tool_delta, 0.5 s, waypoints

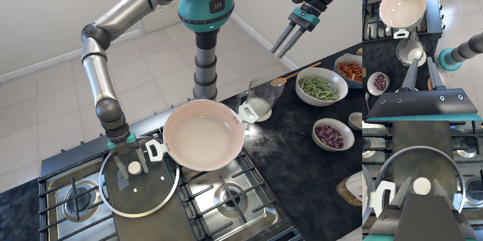R -209 622 196, 17 83 -53, -96 1 -29, 57. L 305 483 574, -50 82 -29, -40 7 91, 25. Camera 720, -8 84 53, 100 9 0

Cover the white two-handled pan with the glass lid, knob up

R500500500499500499476 L500500500
